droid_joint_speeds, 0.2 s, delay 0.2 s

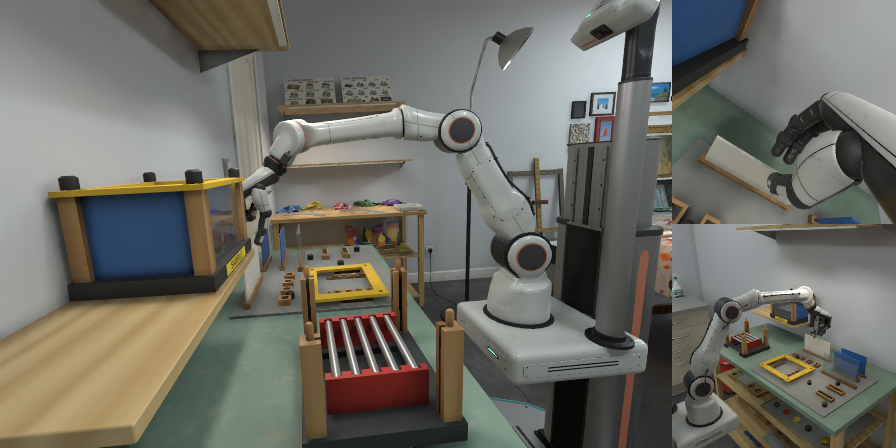R joints 8 22 72 -9 58 -25, 771 -62 157, 0 0 -100, 100 -1 0, 22, tips 21 45 176, 34 88 178, 9 88 178, -14 57 93, -30 56 84. Torso joints 356. Base. Camera 599 813 342, -7 -98 -18, -100 8 -5

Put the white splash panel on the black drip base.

[0.00, 0.00, 0.07, 0.03, -0.07, 0.01, 0.83, 0.000, 0.000, 0.000, 0.000, 0.000, 0.000, 0.000, 0.000, 0.000, 0.000, 0.000, 0.000, 0.000, 0.000, 0.000, 0.000, 0.000, 0.000, 0.00]
